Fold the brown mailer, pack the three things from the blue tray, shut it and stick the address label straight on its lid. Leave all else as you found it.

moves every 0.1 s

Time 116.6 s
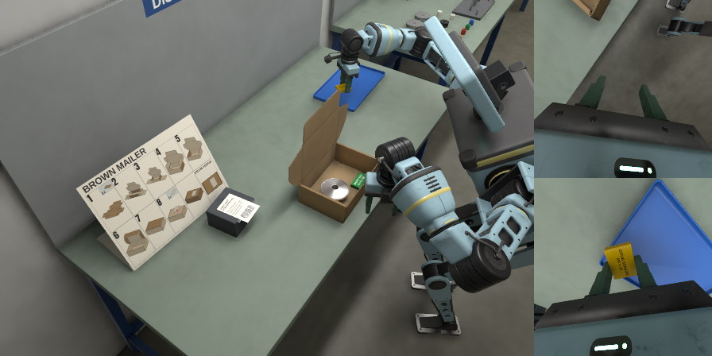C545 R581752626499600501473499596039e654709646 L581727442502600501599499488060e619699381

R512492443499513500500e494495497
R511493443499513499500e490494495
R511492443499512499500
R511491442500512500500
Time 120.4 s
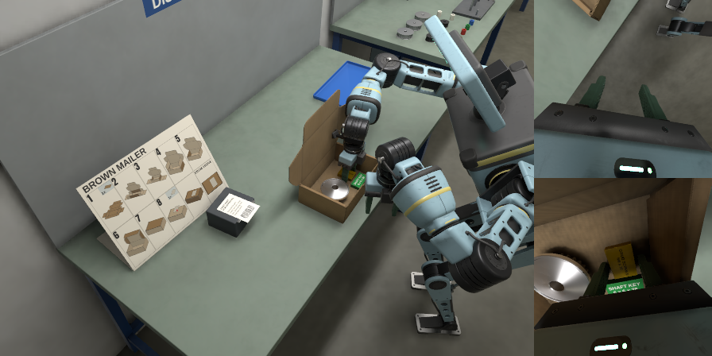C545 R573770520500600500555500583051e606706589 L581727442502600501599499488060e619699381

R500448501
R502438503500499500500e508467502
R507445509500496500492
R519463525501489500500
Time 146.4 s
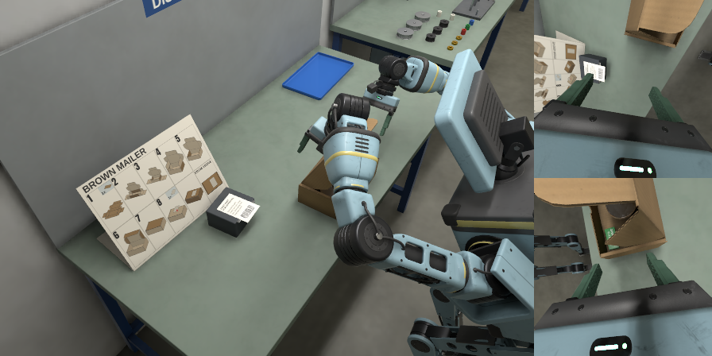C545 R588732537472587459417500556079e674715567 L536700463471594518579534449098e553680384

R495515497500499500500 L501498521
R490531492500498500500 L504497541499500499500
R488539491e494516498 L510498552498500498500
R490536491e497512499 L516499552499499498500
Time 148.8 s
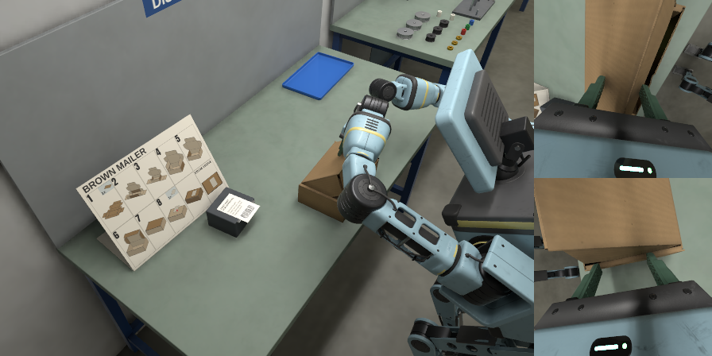C545 R583751532472586457416500555079e671722566 L567734502481598512583522448061e559690422

L497512501509500515500e497494490
L501514499509500514500e497496491
L503515498507500510500e497500494
L504516497504500506500
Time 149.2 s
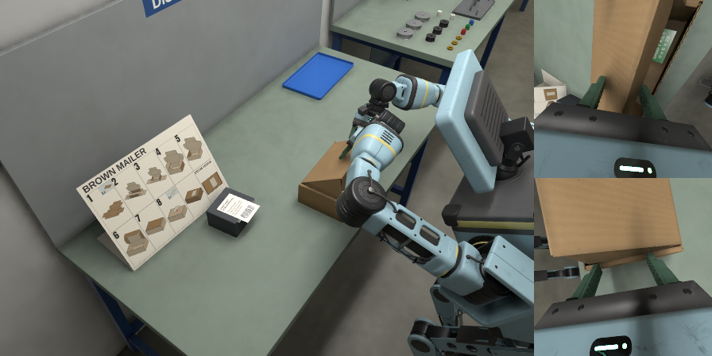C545 R583751532472586457416500555079e671722566 L568739501463590523577544453059e558689418

L504515497500500501500
L505513497496500495521
L506510496492500489500
L508506495491500486530
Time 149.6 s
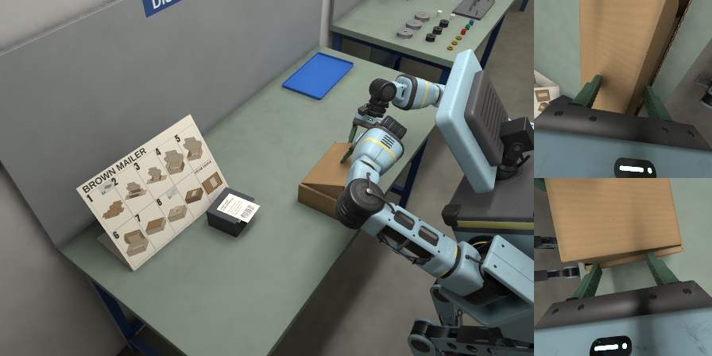C545 R583751532472586457416500555079e671722566 L570744500468593519579537451079e557691419

L509507494491500486500
L510510493491500487500
L508512494493500489500
L505510496495500492500
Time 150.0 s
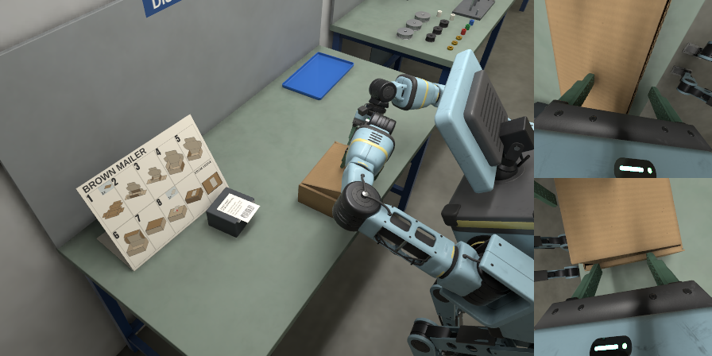C545 R583751532472586457416500555079e671722566 L574747497486599509584517448095e557695420

hold
L501503499498500498500
hold
hold
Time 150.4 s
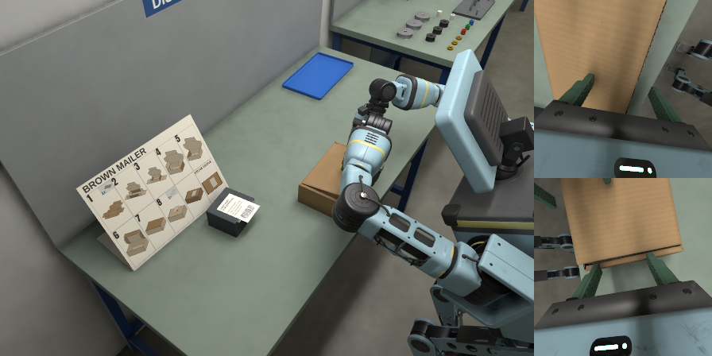C545 R583751532472586457416500555079e671722566 L575748497489599506584512448095e556697421

hold
L500505500498500497500
L500508499497500495500
L500509500497500495500
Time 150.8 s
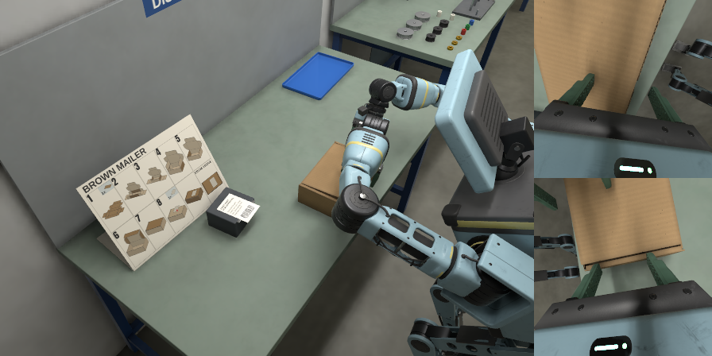C545 R583751532472586457416500555079e671722566 L575750497494600504585508447095e556698421

L500509500
L499506500499500499500
R500505500502500499497 L499501500499500499479
R500501500508500495500 L497493497e501494500
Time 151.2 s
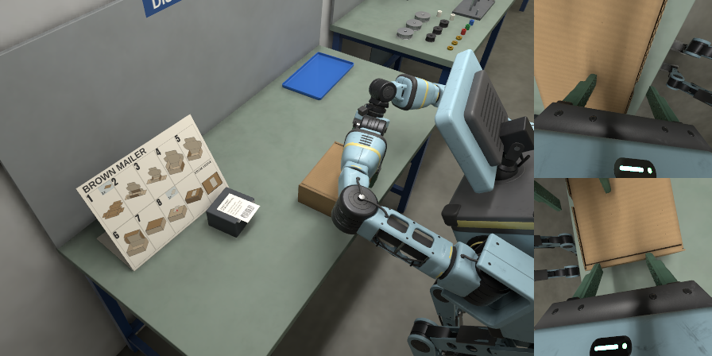C545 R583751532474587459416500555076e671722566 L575751497496600503585505447081e556700422

R500495502515500491496 L492486494498500500482e500489494
R500490502518500488500 L479485487497500500500e496491487
R500488501519500488500 L467490480497500500500e491498481
R499491500519500488500 L459496476497500500500e489501477
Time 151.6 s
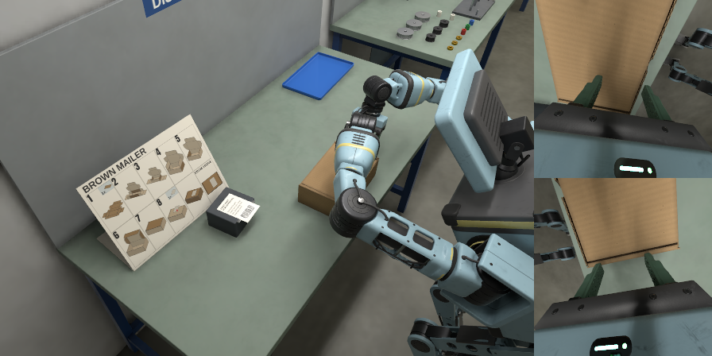C545 R583747532489598484416500554072e662713562 L565746490496600499585503447070e554697417

R497496499518500488500 L456501475496500499500e490502477
R495504498516500490500 L458506476496500499500
R495512497513500492497 L464512480497500500500
R497518498507500495500 L478518488
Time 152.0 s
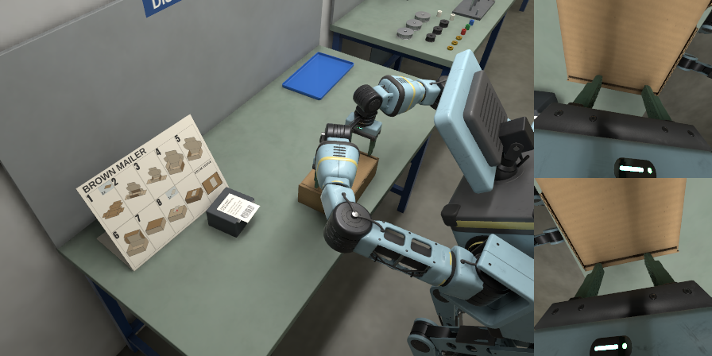C545 R581750531503600505416500554069e651707555 L548750480497600494585500447070e550699408

R499520499502500498500 L492520496
R500516501 L499516500
R500516501
hold
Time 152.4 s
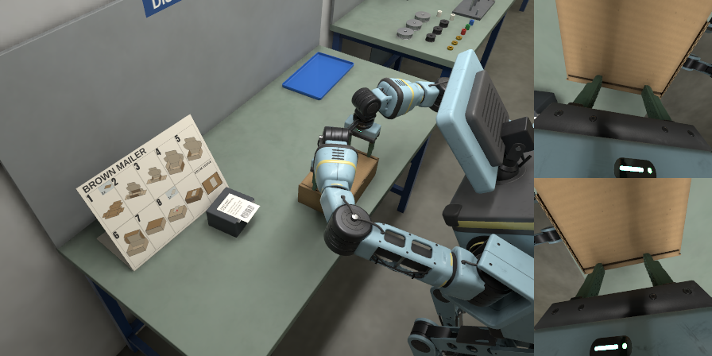C545 R581751531503600506416500554069e650708554 L548750480497600495585500447070e550701407

hold
hold
hold
R507493504 L498492500
R517473507499501500497e518477509 L497470499500500501496e504482498
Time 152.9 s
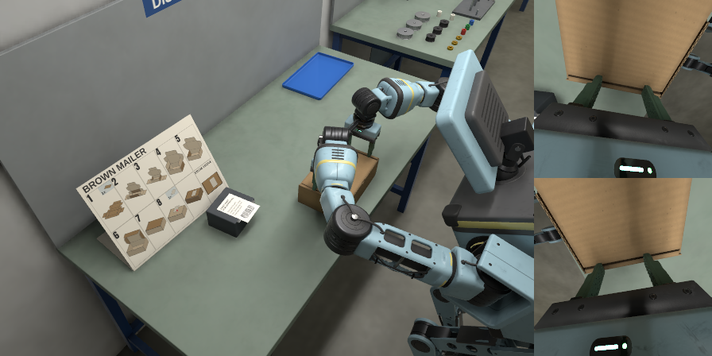C545 R582750531505600506416501554069e650708554 L548750480497600494585499447070e550700407

R534464511499501502500e535473517 L492459496506501506500e502475485
R550470513499501502500e547480522 L485465490511502512491e497483472
R555479516498501501500e554489523 L471481484515503516500e492496457
R555483518498501501496e555495520 L458495480518503519495e491504445
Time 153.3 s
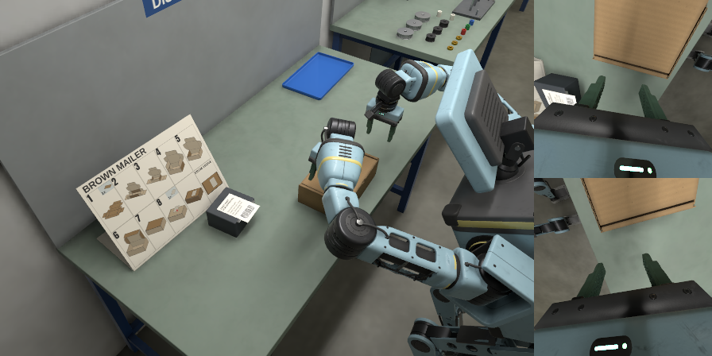C545 R600737537502600504417499556066e669699563 L540736476481598508582520446060e549693396

R555483517498500501500e556496515 L454501479520503520500e493510439
R556482516498500501500e558492510 L457500479521504521493
R557481517498501500500e558494506 L458501478521504521500
R552483516498501500500 L458502479521504521495
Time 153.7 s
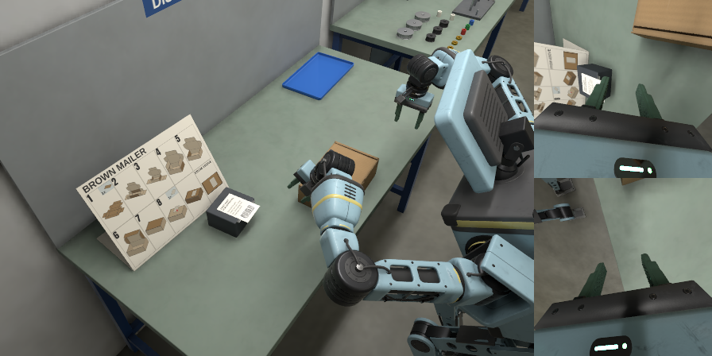C545 R624729545500600502417499556062e694697568 L521736466454580538567559455048e548700370

R532490510498500500500 L457503479521504521500
R511497503499500500497 L458502479521503521494
L457502478521503521500
L460502480519504521500
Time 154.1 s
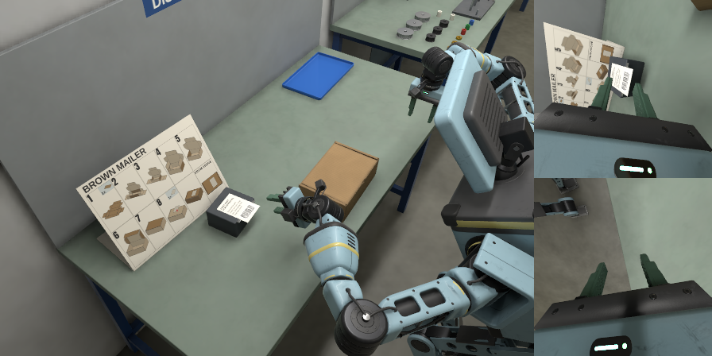C545 R632727547499600500418499557059e702698569 L503737457436547560541588475037e553713348

R500500501 L474501486513503514500
L488501493507501507500
hold
L498501500
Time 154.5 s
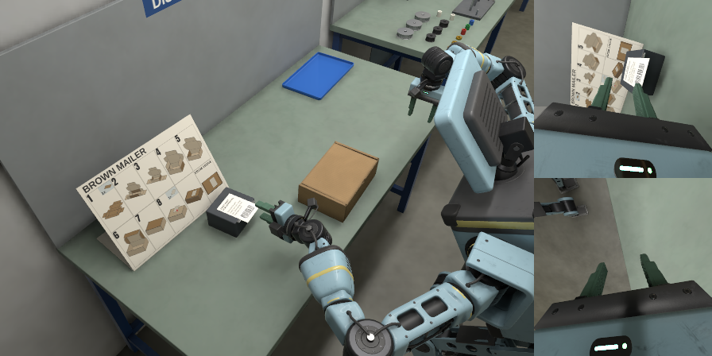C545 R632727548500600500418500557059e702698569 L496737453432530567528595485037e555718343

L499501500500500500500
hold
L499503501
L493516507
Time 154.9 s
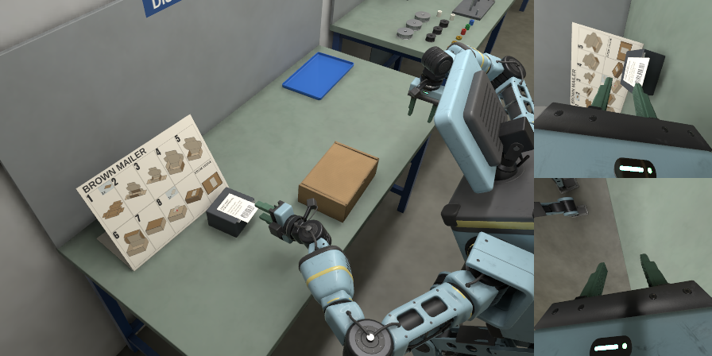C545 R632727548500600500418500557059e702698569 L496738453432530567527595485037e555718343

L488529514500499500500
L485532518
R500500500 L484525518e491510522
L486516515e493504518
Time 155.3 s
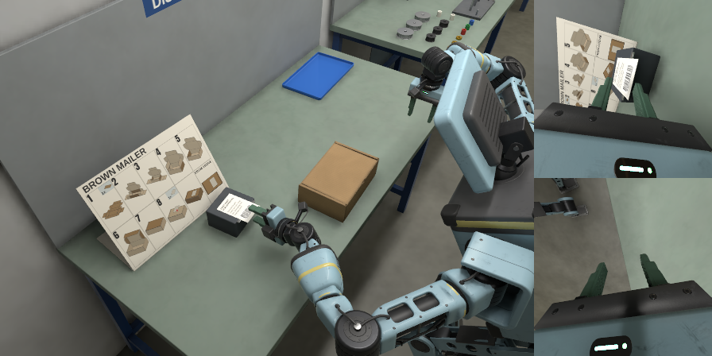C545 R632727548500600500418500557059e702698569 L489750459431530566528595486037e552723351

L489509512
L494505506
hold
hold
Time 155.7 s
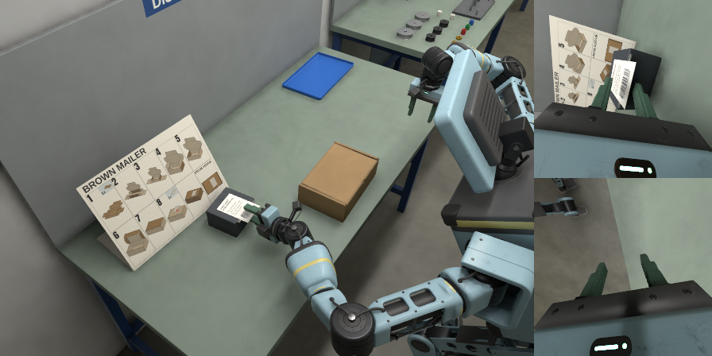C545 R632727548500600500418500557059e702698569 L486752463431530566528595486037e550724355

L500500500500500500463
hold
hold
hold
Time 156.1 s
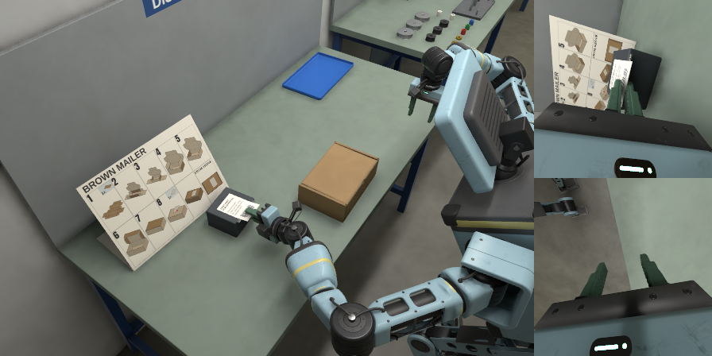C545 R632727548500600500418500557059e702698569 L486752463431530566528595486007e550724355

hold
hold
hold
hold
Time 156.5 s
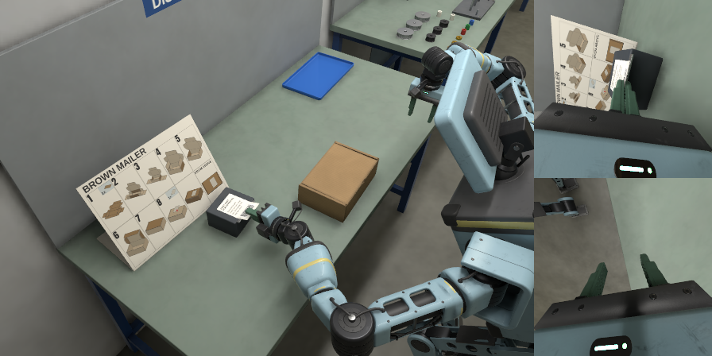C545 R632727548500600500418500557059e702698569 L486752463431529566527595486000e550724355

L497495501
L495487503
L498474501
L507467498
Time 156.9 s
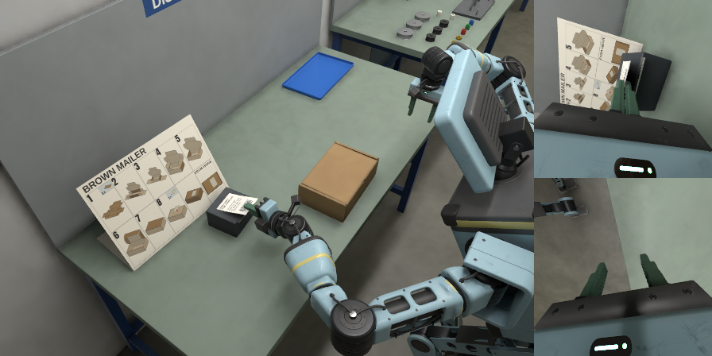C545 R632727548500600500418500557059e702698569 L486744463431530566528595486000e550721356

L519460493
L531461495
L540470506
L546482520500501500500e497490508
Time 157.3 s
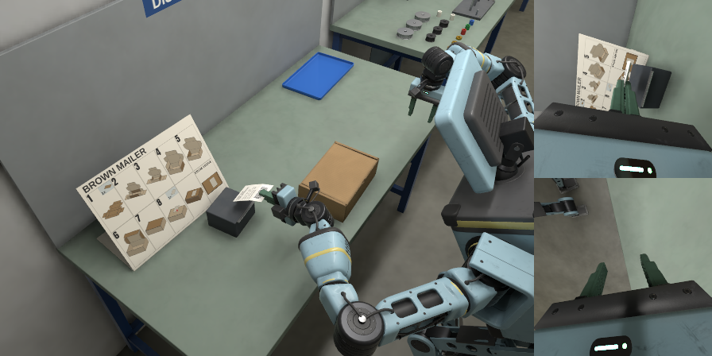C545 R633727548500600500418500557059e702698569 L500730464432530567528595486000e551715351

L549490528500502500500
L549493530
L550495530500501500500
L550493530500502500500e492493535
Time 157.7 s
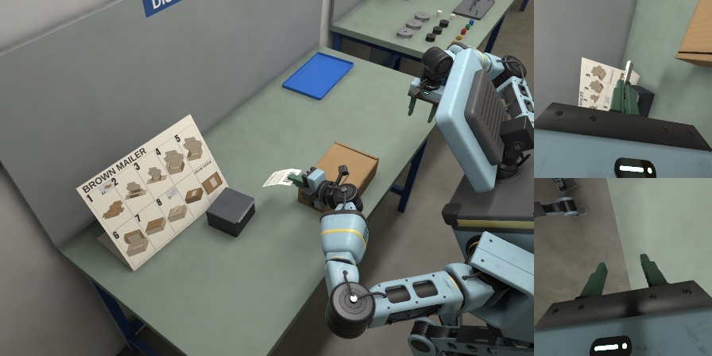C545 R632727548500600500418500557059e702697569 L521727477433530568527595485000e548713362

L549496529500502500500e493493538
L549499529e494496543
L549504530500502500500e496500546
L549504530501502500500e499498548
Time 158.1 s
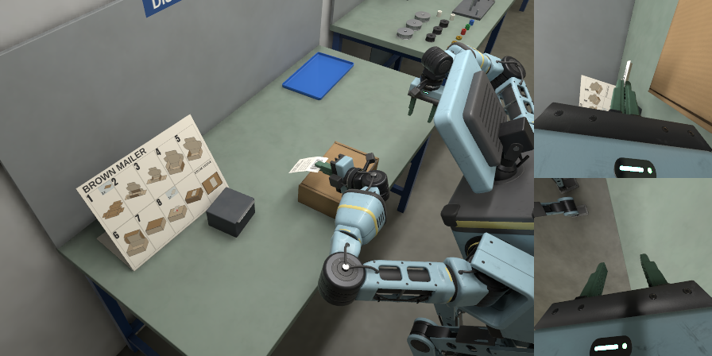C545 R632727548500600500418500557059e702698569 L542727490435530570527595484000e545711380

L549507529
L549507529500501500500
L549508529500502500500
L546507528500502500500e514501552
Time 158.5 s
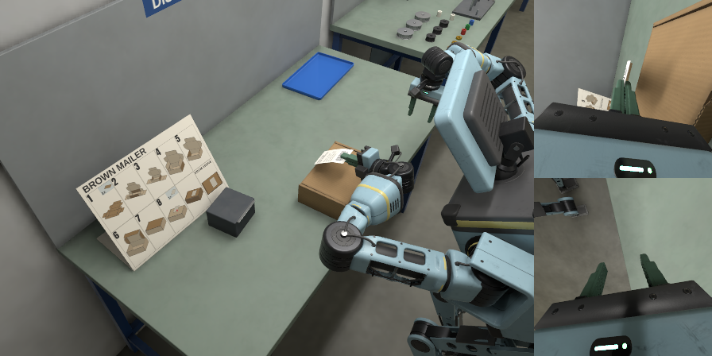C545 R632727548500600500418500557059e702698569 L563730503436530571526595484000e547712403

L531505519
L515502509
L504501502
L501500500
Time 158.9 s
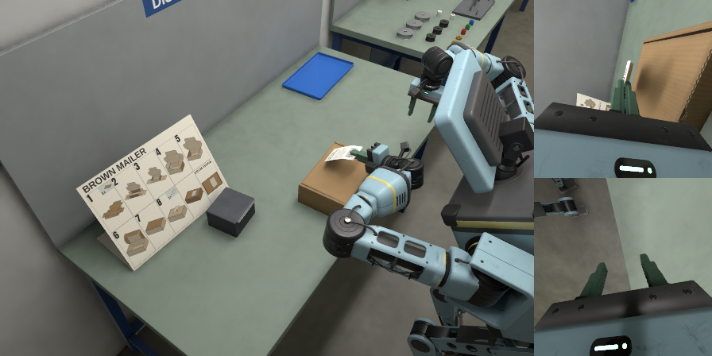C545 R632727548500600500418500557059e702698569 L569731506437530571526595484000e550712413

hold
hold
L499508498500502500500
L498516495500503500500
